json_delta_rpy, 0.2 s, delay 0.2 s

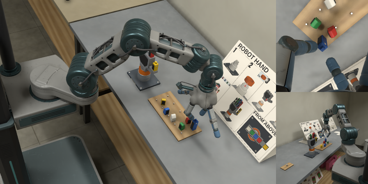R 560 -361 953, 0 0 -100, 100 8 0, 30, tips 0 -24 157, 124 0 139, 0 25 158, -124 0 138. Base. Camera -135 -1031 2044, 35 58 -73, 90 -43 9

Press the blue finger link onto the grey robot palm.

{"arm": {"position": {"x": 0.4, "y": -1.4, "z": -16.2}}}
